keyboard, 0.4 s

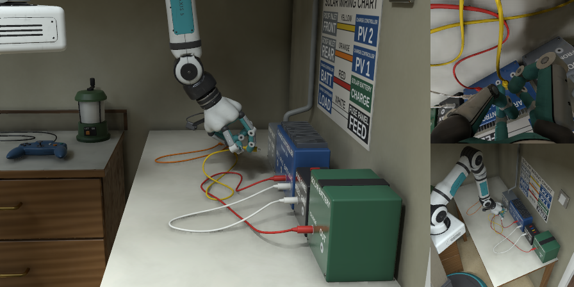R 79 366 1219, 57 82 10, 81 -58 14, 24, tips 0 28 100, 26 -8 108, 13 15 147, -9 7 143, -25 -8 109. Base. Camera 456, 0 28 96, 100 0 0

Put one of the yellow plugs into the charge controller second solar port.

> d21 f4 s29 e6 x15
